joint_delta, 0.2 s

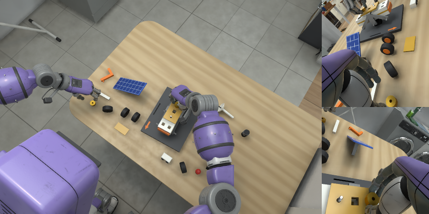R joints 105 23 -82 69 96 -56 -29, 605 -5 116, 0 -1 -100, 36 93 -1, 23, tips 17 28 124, 24 66 125, 7 68 125, -10 42 57. L joints 97 88 -89 111 105 -41 -38, 422 329 78, 1 1 -100, -64 76 0, 38, tips 15 -20 124, 24 -73 126, 6 -73 125, -10 -41 66. Torso joints 430. Base. Camera 271 -150 1058, 28 19 -94, 58 -82 0

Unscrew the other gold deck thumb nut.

R530534433614331569862510t499494500i500506500m500505500r500499505 L501500500500499499501500t500499500i500501500m500500500r500500500 B500500500
